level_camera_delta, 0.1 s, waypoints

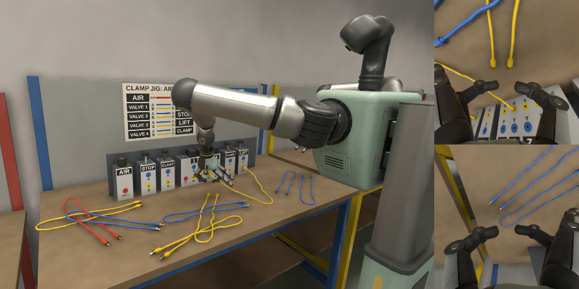R 529 341 1326, -5 100 8, -83 0 -56, 24, tips 0 -22 129, 23 100 132, 0 20 130, -23 99 132. L -17 454 1079, 9 96 25, -99 5 16, 24, tips 0 22 128, 23 -102 129, 0 -20 130, -23 -102 129. Base. Camera 527, 1 25 97, 100 -4 0

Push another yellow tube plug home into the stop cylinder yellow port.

R500500500500500501501t500500500i500503497m500500500r500504496 L500503500500499500501t500500500i500498498m500500499r500499499 B500500500
